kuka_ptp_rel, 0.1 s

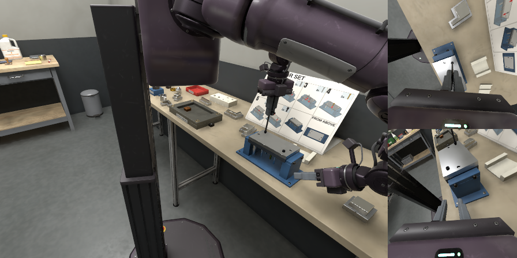R joints 68 42 -111 69 -52 52 -161, 407 -166 68, -40 72 -57, 92 28 -28, 26. L joints 99 22 -111 113 -71 1 92, 381 46 195, 0 0 -100, 100 3 0, 5. Torso joints 915. Base. Camera -7 -592 510, 13 86 -49, 99 -15 1

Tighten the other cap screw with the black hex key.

L: PTP_REL {A1 -0.45, A2 0.17, A3 0.54, A4 -0.13, A5 -0.56, A6 -0.25, A7 10.98}
L: GRIP(4.3)
